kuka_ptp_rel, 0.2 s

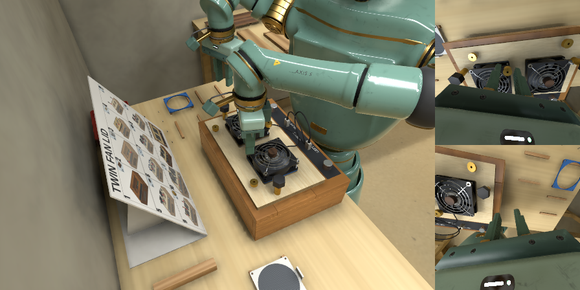R joints 149 50 -119 129 149 -97 95, 371 -207 204, 0 0 -100, 5 -100 0, 28. L joints 119 10 -98 87 141 -105 69, 484 -6 167, 0 0 -100, -63 -78 0, 28. Torso joints 270. Base. Camera 843 323 660, -44 -55 -71, -74 67 -6

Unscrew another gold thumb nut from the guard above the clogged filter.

L: PTP_REL {A1 -3.94, A2 0.45, A3 5.19, A4 0.44, A5 -1.91, A6 -5.40, A7 -19.84}
